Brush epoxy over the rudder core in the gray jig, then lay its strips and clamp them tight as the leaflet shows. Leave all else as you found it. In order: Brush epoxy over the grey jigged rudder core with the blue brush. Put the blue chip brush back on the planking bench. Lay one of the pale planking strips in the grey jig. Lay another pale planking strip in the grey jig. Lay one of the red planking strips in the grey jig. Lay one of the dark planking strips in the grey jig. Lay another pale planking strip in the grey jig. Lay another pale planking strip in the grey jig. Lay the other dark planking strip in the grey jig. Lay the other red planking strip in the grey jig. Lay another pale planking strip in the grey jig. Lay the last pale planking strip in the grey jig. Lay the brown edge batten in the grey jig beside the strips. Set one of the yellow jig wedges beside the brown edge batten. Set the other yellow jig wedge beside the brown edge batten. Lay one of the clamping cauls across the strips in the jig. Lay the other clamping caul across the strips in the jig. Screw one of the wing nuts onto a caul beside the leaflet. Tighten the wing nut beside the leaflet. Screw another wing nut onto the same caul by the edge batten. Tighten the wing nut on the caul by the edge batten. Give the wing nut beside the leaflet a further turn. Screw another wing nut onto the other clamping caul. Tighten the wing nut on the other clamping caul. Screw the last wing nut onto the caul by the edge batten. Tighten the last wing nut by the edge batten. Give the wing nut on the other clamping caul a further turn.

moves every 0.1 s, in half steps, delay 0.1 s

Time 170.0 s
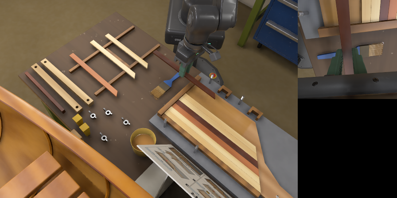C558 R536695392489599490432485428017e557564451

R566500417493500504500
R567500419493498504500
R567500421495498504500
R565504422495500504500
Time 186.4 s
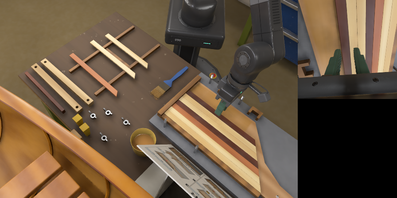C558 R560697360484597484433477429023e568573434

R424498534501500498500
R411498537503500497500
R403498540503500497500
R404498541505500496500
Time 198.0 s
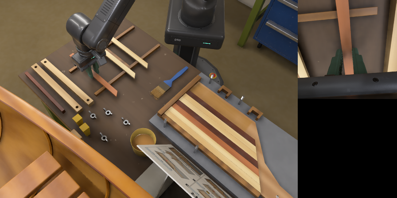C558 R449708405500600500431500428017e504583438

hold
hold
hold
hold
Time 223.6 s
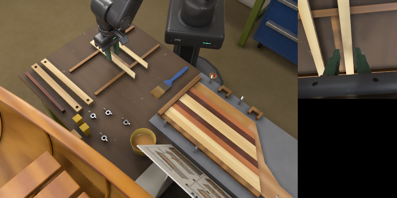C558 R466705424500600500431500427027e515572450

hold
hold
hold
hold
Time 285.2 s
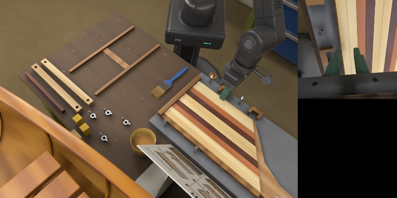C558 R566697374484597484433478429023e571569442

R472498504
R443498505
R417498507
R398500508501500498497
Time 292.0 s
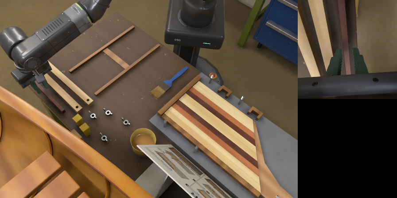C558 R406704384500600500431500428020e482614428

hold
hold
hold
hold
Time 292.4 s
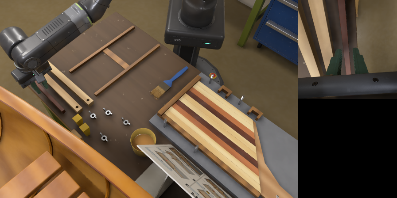C558 R406704384500600500431500428020e482614428

hold
hold
hold
hold
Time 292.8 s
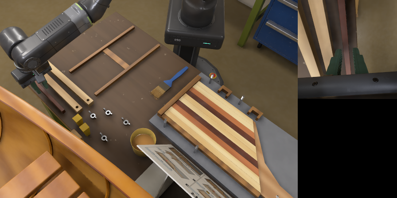C558 R406704384500600500431500428020e482614428

hold
hold
hold
hold
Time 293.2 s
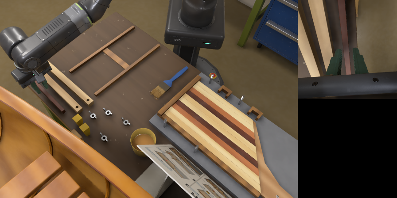C558 R406704384500600500431500428020e482614428

hold
hold
hold
hold
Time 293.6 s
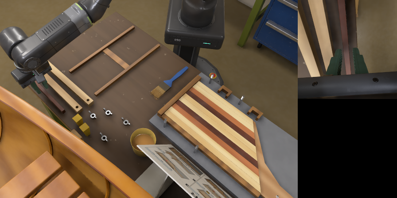C558 R406704384500600500431500428020e482614428

hold
hold
hold
hold
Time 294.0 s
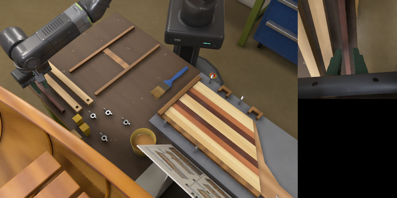C558 R406704384500600500431500428020e482614428

hold
hold
hold
hold
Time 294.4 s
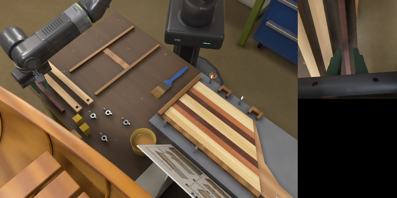C558 R406704384500600500431500428020e482614428

hold
hold
hold
hold
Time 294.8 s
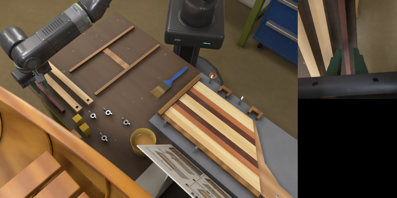C558 R406704384500600500431500428020e482614428

R501508504
R502516506
R504516505
R503510503501500502500
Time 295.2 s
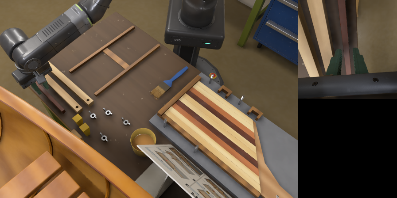C558 R406707385500600500431500428020e481614427

R502506501
hold
hold
R501498502500500500479
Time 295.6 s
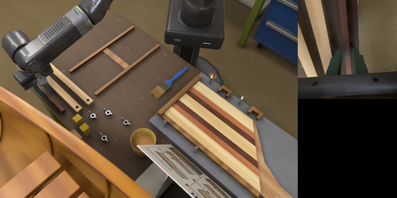C558 R406708385500600500431500428020e481615427

hold
hold
hold
hold
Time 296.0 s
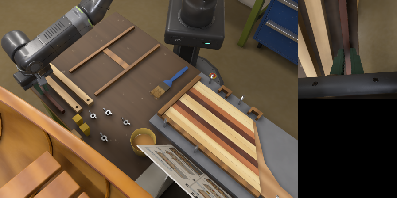C558 R406708385500600500431500428010e481615427

hold
hold
hold
hold
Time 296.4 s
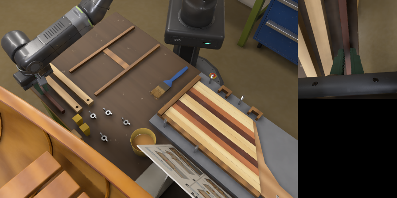C558 R406708385500600500431500428010e481615427

hold
hold
hold
hold
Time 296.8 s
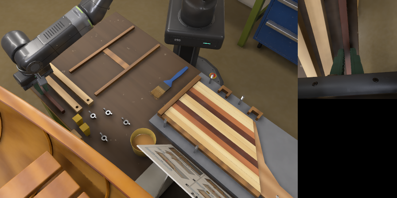C558 R406708385500600500431500428010e481615427

hold
hold
hold
hold
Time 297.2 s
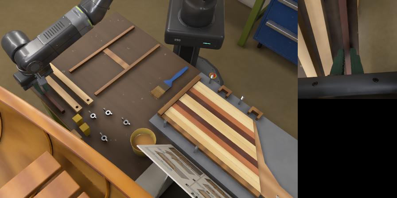C558 R406708385500600500431500428010e481615427

hold
hold
R516472500
R533448499
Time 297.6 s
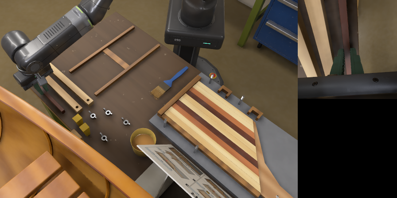C558 R406708385500600500430500428010e482613427

R556432499
R576434497
R593448497
R603470496
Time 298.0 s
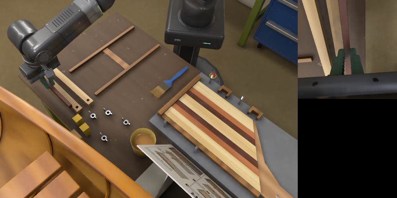C558 R419695384499600500431499428010e494597430

R607486495
R609494495
R611498496
R611498496
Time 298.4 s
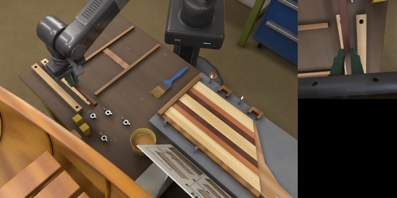C558 R442692383499600500430500428010e508585432

R609498497
R609498497
R609498495
R609498495
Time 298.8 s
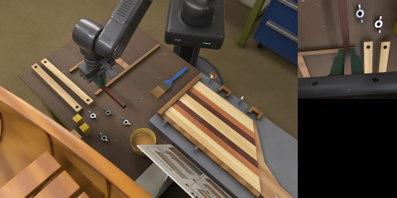C558 R466692382499600500430500428010e521578434

R609498497
R609498497
R609498495
R609498495499498498500
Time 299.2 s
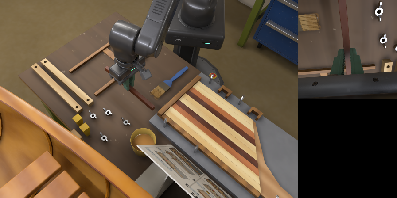C558 R490692380499600500430500428010e533573437

R609498497
R609498497
R609498495
R609498495
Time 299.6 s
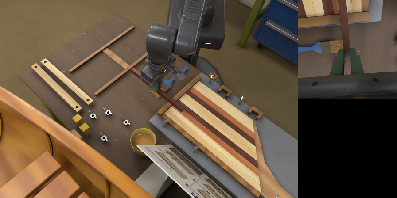C558 R514692379500600500431500428010e545569439

R609500497
R607500495
R607498495
R609498495
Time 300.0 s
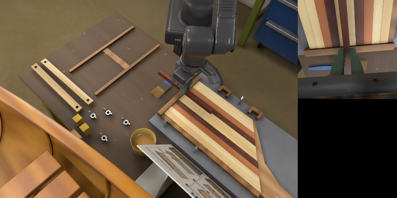C558 R537693377499600500431500428010e555568441

R609500497
R605502496
R596508496
R582516498
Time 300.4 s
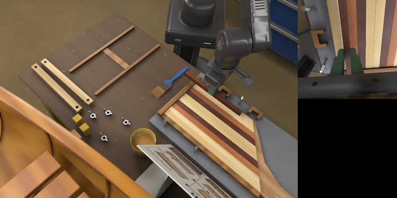C558 R560693376499600500431500428010e565569441

R556520499
R531520498
R512512499
hold
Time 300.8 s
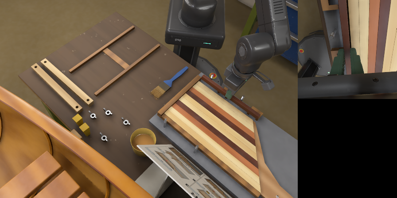C558 R571697375500600500431500427010e570571438

R499498502
hold
hold
hold
